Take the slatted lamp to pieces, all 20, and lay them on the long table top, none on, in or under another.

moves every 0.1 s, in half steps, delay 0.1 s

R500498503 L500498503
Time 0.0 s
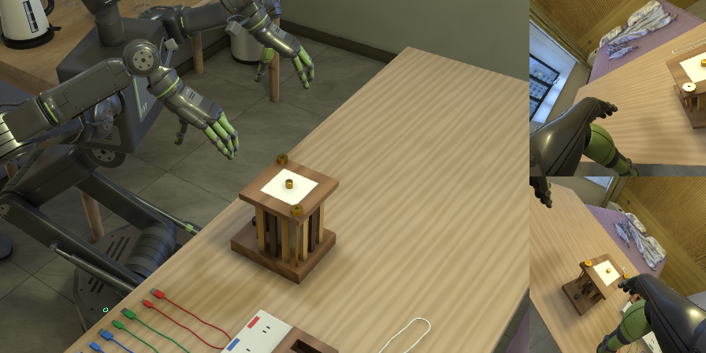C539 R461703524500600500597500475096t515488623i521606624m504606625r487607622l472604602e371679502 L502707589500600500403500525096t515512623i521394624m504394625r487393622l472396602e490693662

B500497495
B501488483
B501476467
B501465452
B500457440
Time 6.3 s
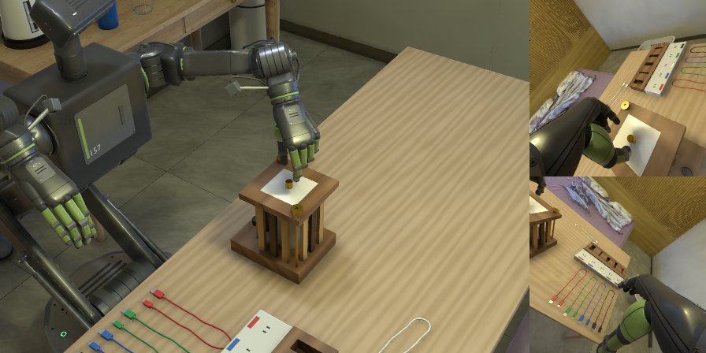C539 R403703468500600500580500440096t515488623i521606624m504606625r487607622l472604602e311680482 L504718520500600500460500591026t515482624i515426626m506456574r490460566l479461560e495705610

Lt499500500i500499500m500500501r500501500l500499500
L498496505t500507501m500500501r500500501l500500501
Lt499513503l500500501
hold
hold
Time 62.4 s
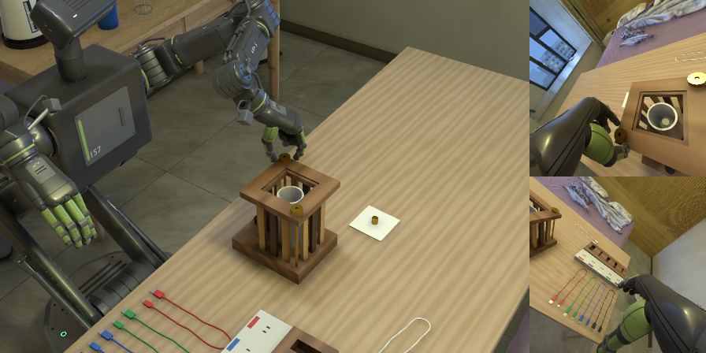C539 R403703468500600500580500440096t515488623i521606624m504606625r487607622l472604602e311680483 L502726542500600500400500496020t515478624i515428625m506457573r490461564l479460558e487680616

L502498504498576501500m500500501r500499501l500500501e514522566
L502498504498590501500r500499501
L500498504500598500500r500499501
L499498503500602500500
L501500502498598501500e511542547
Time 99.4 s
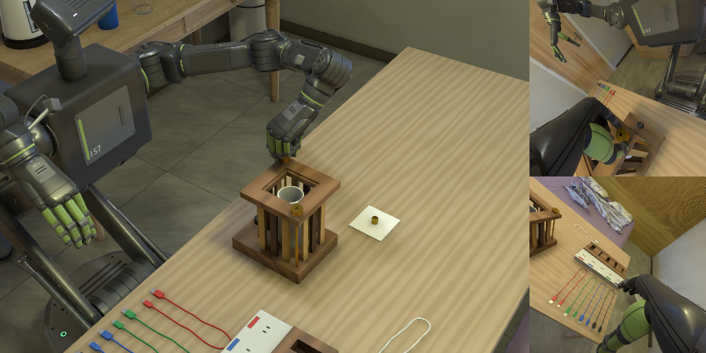C539 R403703468500600500580500440096t515488623i521606624m504606625r487607622l472604602e311680482 L501725542499600500589500545012t515474624i515437626m506457574r490460566l479461559e495701613

L502498504i503516494m500500497r500500497l500500497
L502498504499494498500m500500497r500500497
L501498502499472498500m500500497r500500497l501500498
L501498502500448500500m500500497r500500497l501499498e506496556
L500498504500426500500t502483495m500500497r500500497l500499498
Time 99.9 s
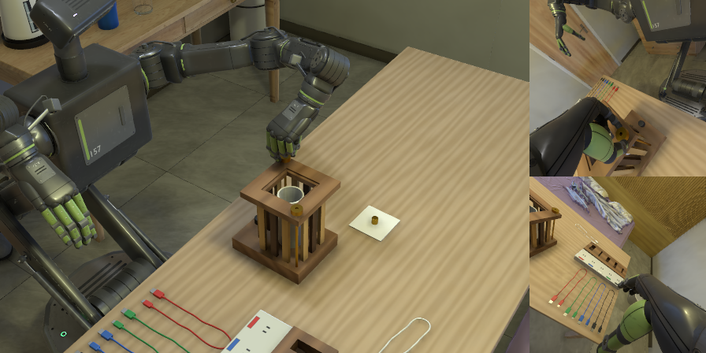C539 R403703468500600500580500440096t515488623i521606624m504606625r487607622l472604602e311680482 L502726542500600500582500557010t515472624i516437625m506457569r490460561l479461556e495701615

L500498504500410500500
L500498504498402501500m500500497r500499497l500500498
L499498503498402501500e488474572
L499498503500400500500
L499498503500400500500m500499498r499499499l500499499
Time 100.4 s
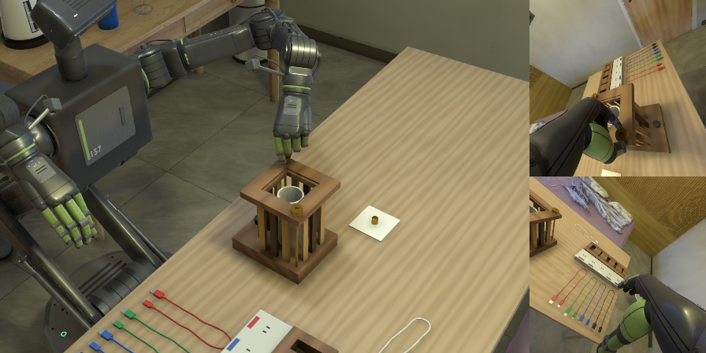C539 R403703468500600500580500440096t515488623i521606624m504606625r487607622l472604602e311680482 L502726542500600501512499599009t515471624i516437625m506457565r490459558l479460553e495697635

L499498503499400498500
L496498502499402498500
L496498502500402500500t503484496i502517495m500499499r500499499l500499499e482446473
L498498501500402500500
L498498501502400499500
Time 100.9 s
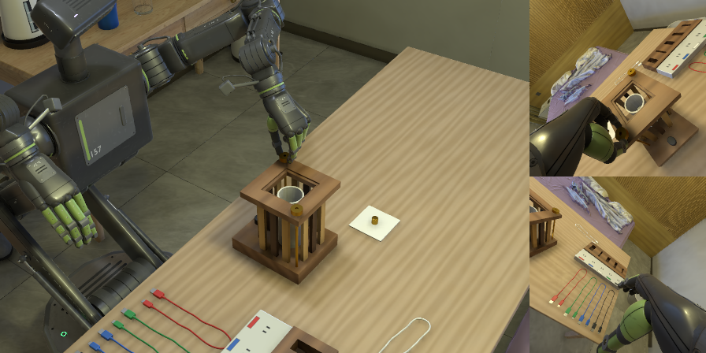C539 R403703468500600500580500440096t515488623i521606624m504606625r487607622l472604602e311680483 L502726543499600500428499570010t515471624i516436625m506455563r490458556l478458551e490686638

L498500501502402499500e480452424
L500500500502410499500
L500498500502422499500
L498496501502440499500
L498494501502458499500
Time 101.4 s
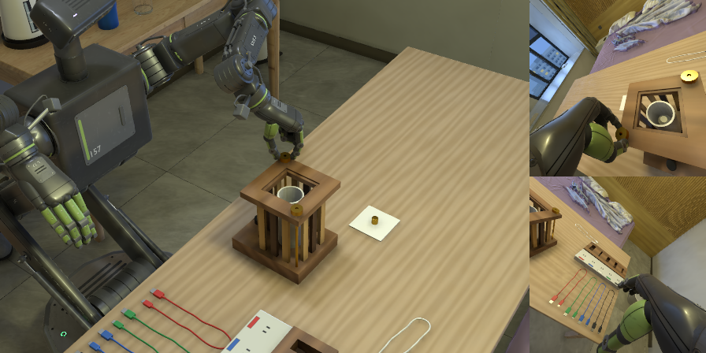C539 R403703468500600500580500440096t515488623i521606624m504606625r487607622l472604602e311680482 L502725543500600499400500496010t516471624i516436626m506455562r490458556l478458551e486676620

L498496501502480499500
L498498501
hold
L498498501500500500500
hold
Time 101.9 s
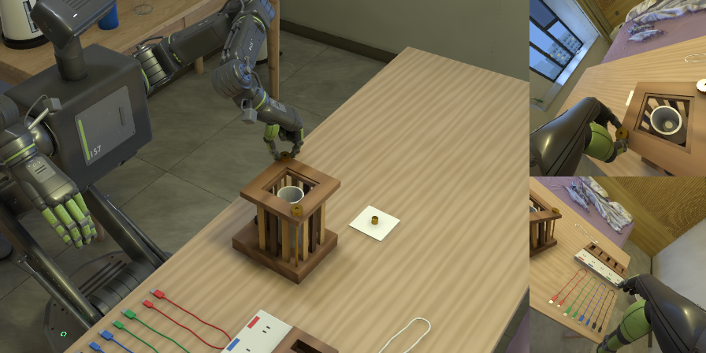C539 R403703468500600500580500440096t515488623i521606624m504606625r487607622l472604602e311680482 L502725542500600500401500483010t516470624i516436626m506455562r490458556l478458551e484674615

hold
L499496503
L499492503
L500490500
L500488500
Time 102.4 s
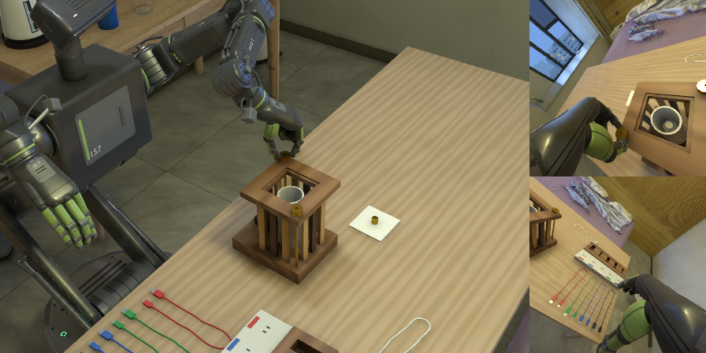C539 R403703468500600500580500440096t515488623i521606624m504606625r487607622l472604602e311680482 L502724542500600500401500483010t517470624i516436626m506455562r490458556l478458551e484674615

L499486503
L500486504
L502486504e494490500
L502486504
Lt499485495r500499500
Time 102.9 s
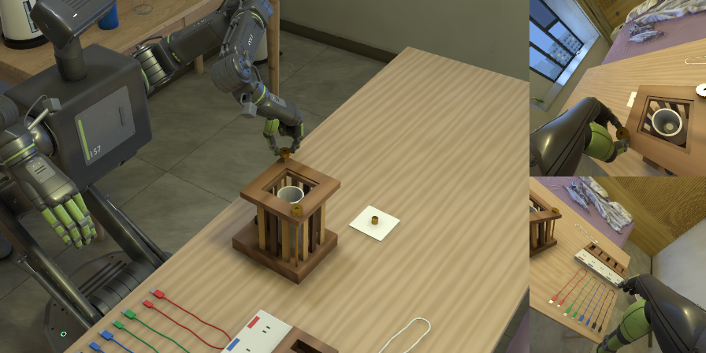C539 R403703468500600500580500440096t515488623i521606624m504606625r487607622l472604602e311680482 L502721542500600500401500483010t517471624i516436626m506455562r490458556l478458551e483673615

hold
hold
hold
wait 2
L502498504
hold
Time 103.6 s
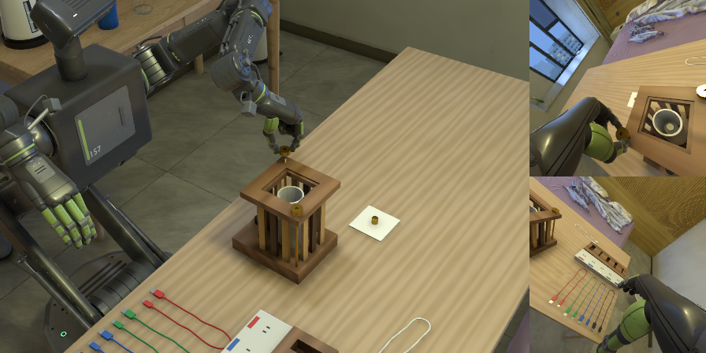C539 R403703468500600500580500440096t515488623i521606624m504606625r487607622l472604602e311680482 L502721542500600500401500483010t516471624i516437626m506455562r490457556l478458551e483672615

hold
hold
L497498508500508500500
L494496511500516500500
L490494517500526500500
L487492521500532500500
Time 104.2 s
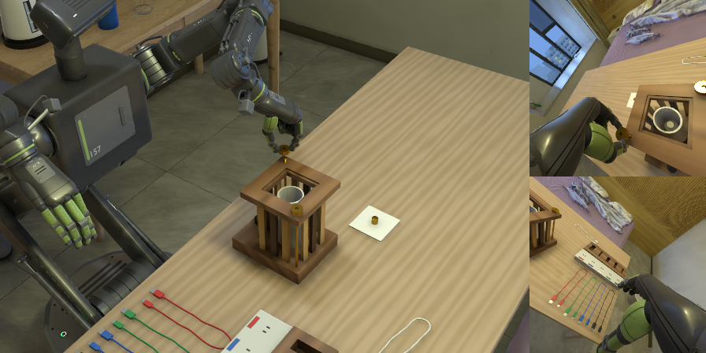C539 R403703468500600500580500440096t515488623i521606624m504606625r487607622l472604602e311680482 L501720543500600500401500489010t516471624i516437626m506455562r490457556l478458551e483672617

L485492521498536501500
L484492519498536501500
L486492519500536500500
L487492521500536500500e502508547
L487492521500536500500
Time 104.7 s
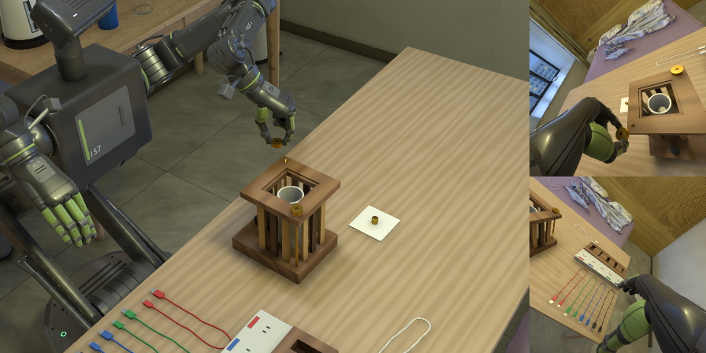C539 R403703468500600500580500440096t515488623i521606624m504606625r487607622l472604602e311680482 L497719548500600500402500521010t516471624i516437626m506455562r490457556l478458551e486675630

L486494523501536502500
L483498522501536502500
L481504523500536500500
L481510523498536501500
L481516523498536501500
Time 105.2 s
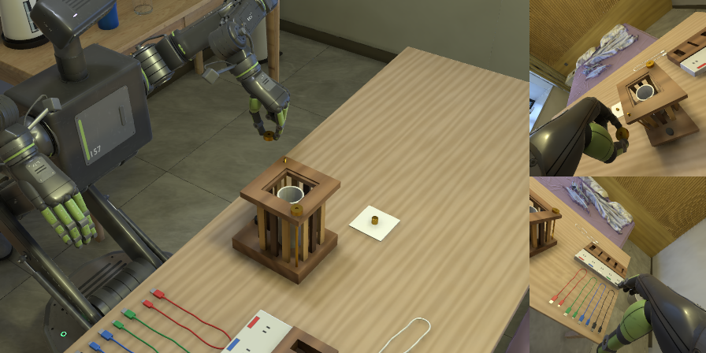C539 R403703468500600500580500440096t515488623i521606624m504606625r487607622l472604602e311680482 L493718554500600500415500553010t516471624i516437626m506455562r490457556l478458551e487679642

L479518522500536500500
L477520522500536500500e498524542
L475520523501536502500
L476520525501536502500
L478522524500536500500
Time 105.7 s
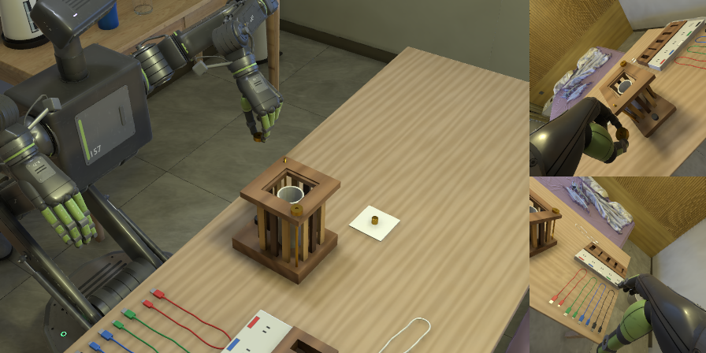C539 R403703468500600500580500440096t515488623i521606624m504606625r487607622l472604602e311680482 L487724560500600500438500578010t516471624i516437626m506455562r490457556l478458551e487687653

L479520522498536501500
L479522522499536503500
L481526521501536502500
L483540516500536500500
L488554507500534500500
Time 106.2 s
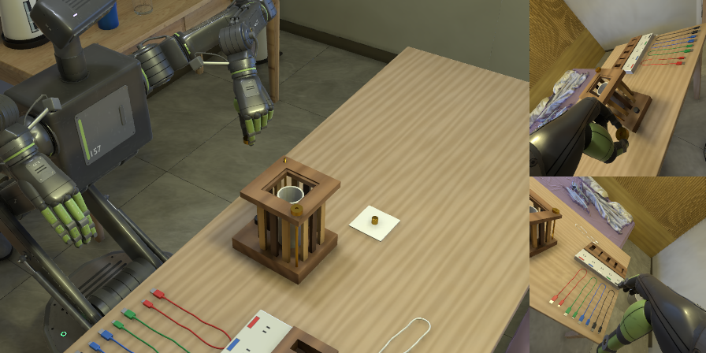C539 R403703469500600500580500440096t515488623i521606624m504606625r487607622l472604602e311680482 L481730566500600500468500595010t516471624i516437626m506455562r490457556l478458551e486696663

L492572501500532500500
L498584494500532500500e504528505
L500590494500532500500t502485496i502518494
L501592493500530500500
L503592490498522501500
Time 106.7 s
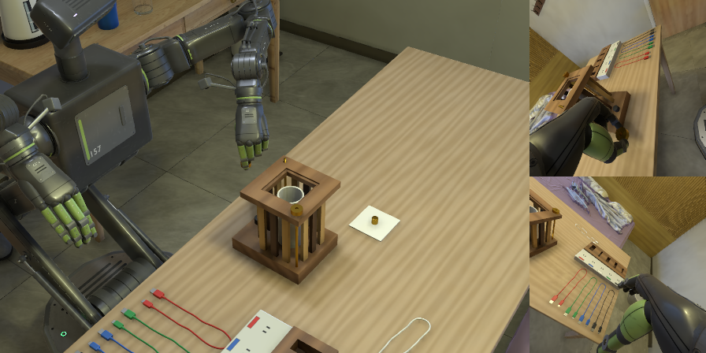C539 R403703469500600500580500440096t515488623i521606624m504606625r487607622l472604602e311680482 L479750566500600500499500600010t516471624i516437626m506455562r490457556l478458551e487705665

L504588488498516501500
L504572488500508500500
L504550490
L502524495e504500490
Lt499484495i503517494
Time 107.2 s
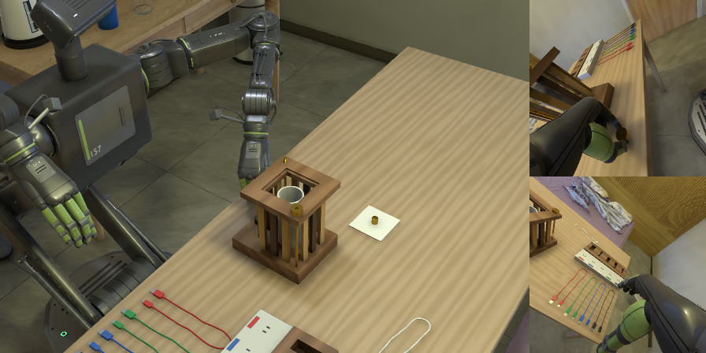C539 R403703468500600500580500440096t515488623i521606624m504606625r487607622l472604602e311680483 L480771563500600500511500599010t517471624i515437625m506455562r490457556l478458551e490712661

L500498500
hold
hold
hold
L500498500
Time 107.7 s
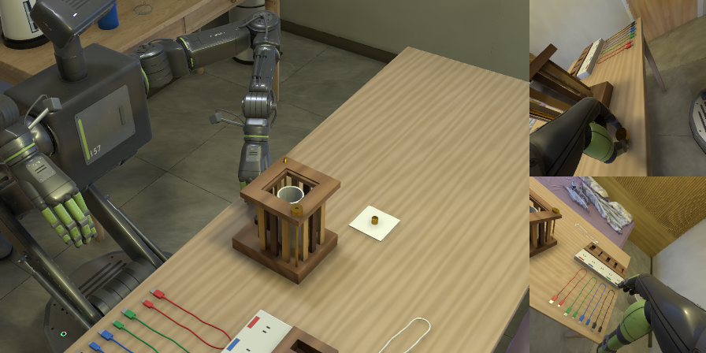C539 R403703469500600500580500440096t515488623i521606624m504606625r487607622l472604602e311680482 L480772562500600500511500599010t516471624i515437625m506455562r490457556l478458551e490711660

L501498497
hold
L500498500
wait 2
L500500500
L500502500
L500506500
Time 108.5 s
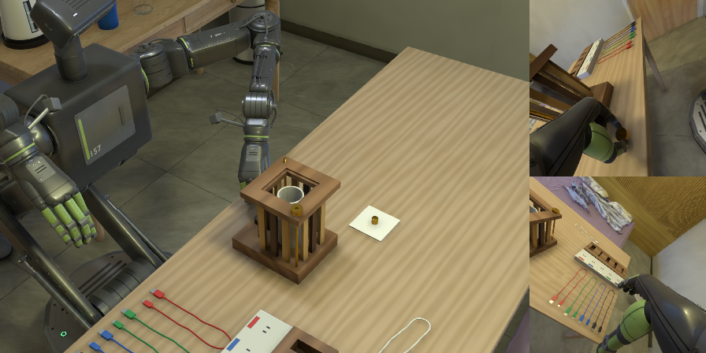C539 R403703469500600500580500440096t515488623i521606624m504606625r487607622l472604602e311680482 L480772562500600500511500599010t516471624i515437625m506455562r490457556l478458551e490711660

L500508500
L500510500
L501510502
L501510502
L500508500
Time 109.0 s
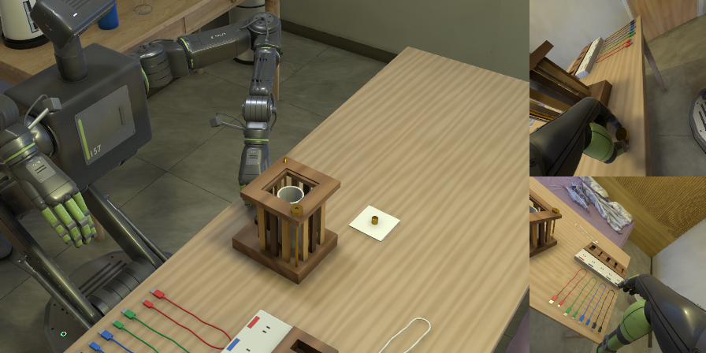C539 R403703468500600500580500440096t515488623i521606624m504606625r487607622l472604602e311680482 L480775562500600500511500599010t516471624i515437625m506455562r490457556l478458551e491712659

L500498500
hold
hold
hold
hold
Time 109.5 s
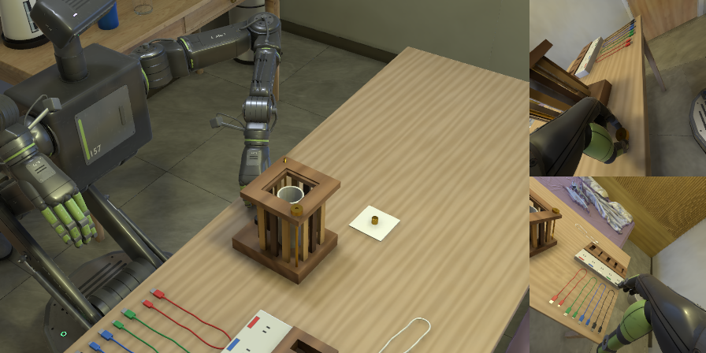C539 R403703468500600500580500440096t515488623i521606624m504606625r487607622l472604602e311680482 L480775562500600500511500599010t516472624i516438625m506455562r490457556l478458551e491712659

hold
Lt500486496i502514495
Lt500494499i501506499
Lt500501500i500499500
Lt500503500i500497500
Lt500504500i500496500
Lt500506500i500492500m500501504r500501502l500502502
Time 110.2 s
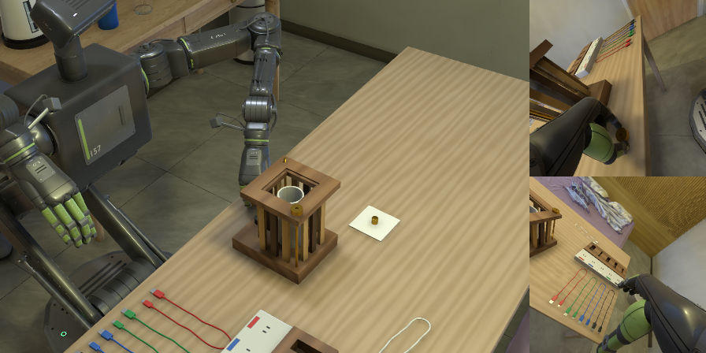C539 R403703469500600500580500440096t515488623i521606624m504606625r487607622l472604602e311680482 L480775562500600500511500599014t516474624i515435625m506455562r490457556l478458551e491712659

Lt500503500i500494500r500502506l501503503
Lm500500506r500501505l501502505
L498498501t500502500i500497500m500500506r500501503
L498492501t500503500i500497500m500500506r500500502l500500503
L501484502i500497500m500501505r500500502
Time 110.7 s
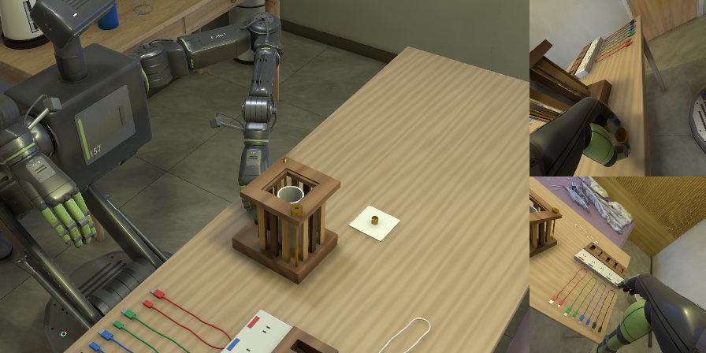C539 R403703468500600500580500440096t515488623i521606624m504606625r487607622l472604602e311680482 L480775562500600500511500599022t515479624i515427625m506456570r490459562l479461556e491712659

L498466505t500502500r500500502l500500502
L493450509r500500502
L492460507r500500502l500500502
L497484503
Lr500501501
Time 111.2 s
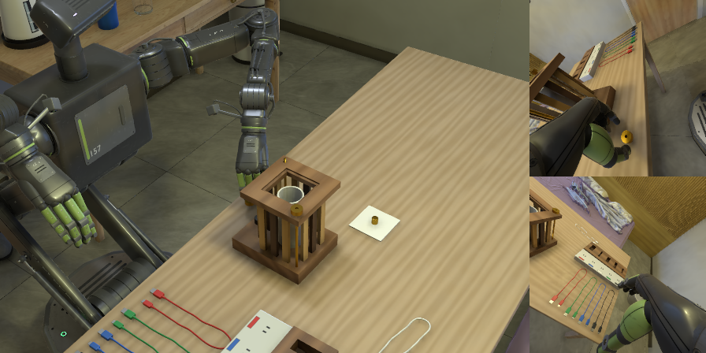C539 R403703469500600500580500440096t515488623i521606624m504606625r487607622l472604602e311680482 L478766563500600500511500599025t515481624i515425625m506457574r490459565l479461559e489710662

Lr500501501
hold
hold
L497478503
L495454504
L494426507
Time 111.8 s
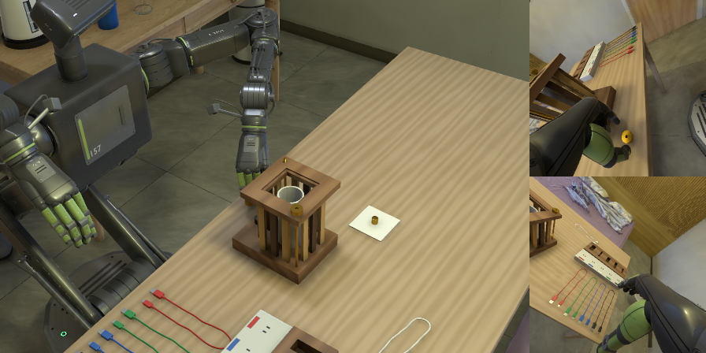C539 R403703468500600500580500440096t515488623i521606624m504606625r487607622l472604602e311680482 L478765563500600500511500599025t515481624i515425625m506457574r490460566l479461559e489710662

L496408506
L496400502e495462498
L500402494500502500500
L502404484
L506406478501504502500
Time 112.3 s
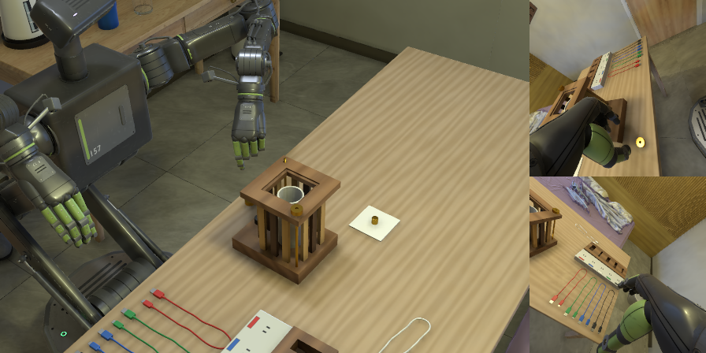C539 R403703469500600500580500440096t515488623i521606624m504606625r487607622l472604602e311680482 L478741564500600500511500599025t515481624i515425625m506457574r490460566l479461559e488702662

L508406473
L512414467500504500500e505454455
L520436453500506500500
L531458438500508500500
L540478423500510500500
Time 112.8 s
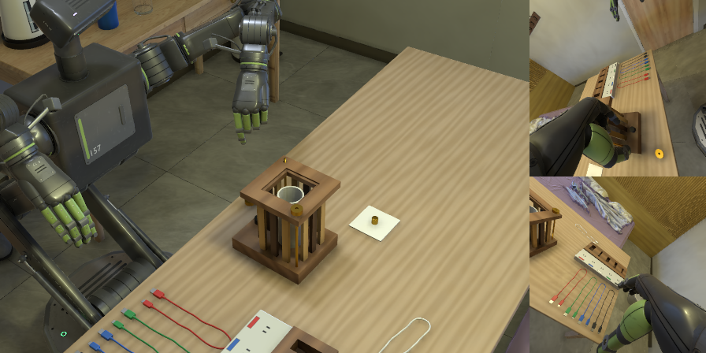C539 R403703469500600500580500440096t515488623i521606624m504606625r487607622l472604602e311680482 L480718555500600500515500599025t515481624i515425625m506457574r490460566l479461559e490691650

L547488414500510500500
L549494413500510500500e507490406
L549494413499510498500
L548494416499510498500
L547496414499510498500
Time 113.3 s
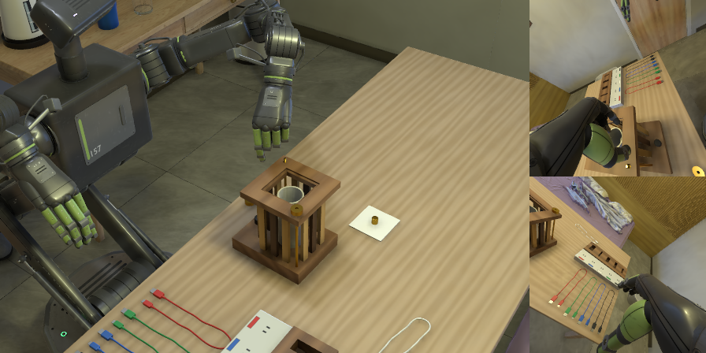C539 R403703468500600500580500440096t515488623i521606624m504606625r487607622l472604602e311680482 L493715532499600501525499597025t515481624i515425625m506457574r490460566l479461559e492688626

L544500413499512498500
L539504415497512499500
L528510430497512499500
L520512449499510498500
L517512458499508498500
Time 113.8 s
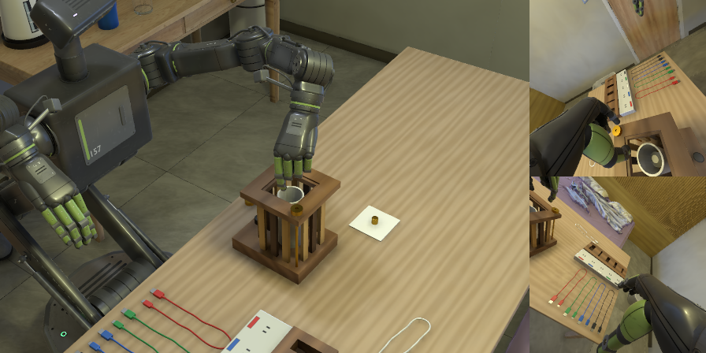C539 R403703468500600500580500440096t515488623i521606624m504606625r487607622l472604602e311680482 L503716509499600500536500593025t515481624i515425625m506457574r490460566l479461559e487691596

L515516463499506498500
L511524474499504498500
L507524484499502498500
L504514494
hold
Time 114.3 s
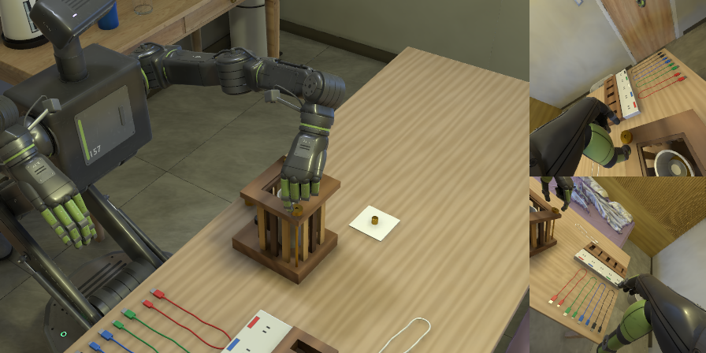C539 R403703468500600500580500440096t515488623i521606624m504606625r487607622l472604602e311680482 L506721500500600500541500591025t515481624i515425625m506457574r490460566l479461559e476694578

L500498504
hold
hold
L499506503t500499500
L500514504
